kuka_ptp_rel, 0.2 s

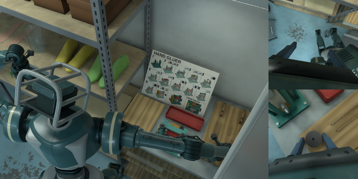R joints 64 99 -122 58 -13 60 54, 193 -670 25, 36 35 -86, 71 -70 1, 62. L joints 131 60 -75 128 -39 113 -118, 229 221 432, 0 0 -100, -34 -94 0, 110. Torso joints 378. Base. Camera -504 -402 1421, 61 11 -79, 14 -99 -2

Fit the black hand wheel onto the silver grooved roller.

R: PTP_REL {A1 0.00, A2 -0.03, A3 -0.05, A4 -0.04, A5 0.05, A6 0.01, A7 -0.03}
R: GRIP(21.8)
